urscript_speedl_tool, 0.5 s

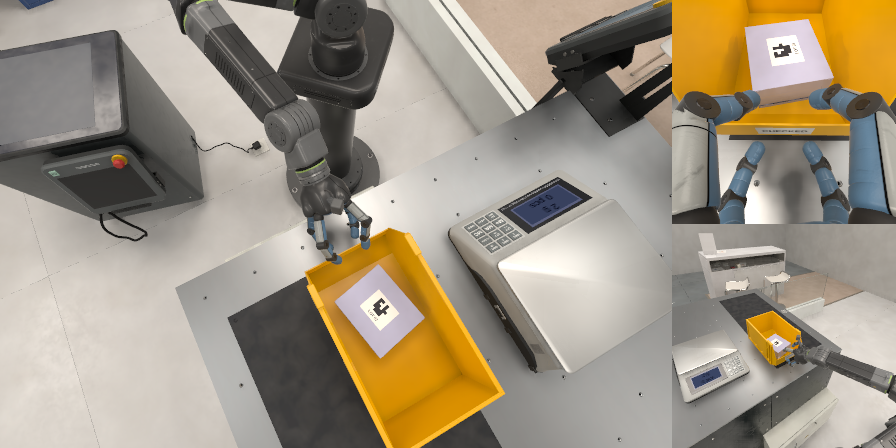R 22 646 129, 38 59 -71, -82 57 3, 69, tips 0 -42 147, 44 0 147, 0 42 147, -42 0 147. Camera 732, 0 97 26, 100 0 0

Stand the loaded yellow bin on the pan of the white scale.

speedl(in_tool([-0.027, 0.027, 0.066, 0.00, 0.00, 0.00]), a=5)
rq_move(161)
set_thumb([0.000, 0.013, 0.000])
set_index([-0.009, 0.000, 0.000])
set_middle([0.000, -0.012, 0.000])
set_ring([0.011, 0.000, 0.000])
